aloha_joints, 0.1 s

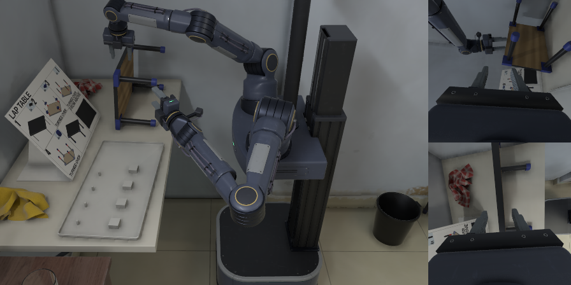R joints -41 66 -86 53 31 85 76, 615 -216 257, 10 -35 -93, -99 2 -11, 54. L joints 72 85 82 130 -58 -2 -137, 452 66 229, 55 -82 16, 11 -12 -99, 50. Torso joints 505. Base. Camera 265 1280 918, -1 -81 -59, -100 1 0
[1.252, 1.491, 1.425, 2.268, -1.008, -0.042, -2.384, 0.46, -0.722, 1.157, -1.501, 0.925, 0.543, 1.480, 1.329, 0.50, 0.505, 0.000, 0.000, 0.000]

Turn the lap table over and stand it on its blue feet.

[1.252, 1.491, 1.425, 2.268, -1.008, -0.042, -2.384, 0.46, -0.715, 1.175, -1.484, 0.982, 0.550, 1.412, 1.314, 0.50, 0.505, 0.000, 0.000, 0.000]
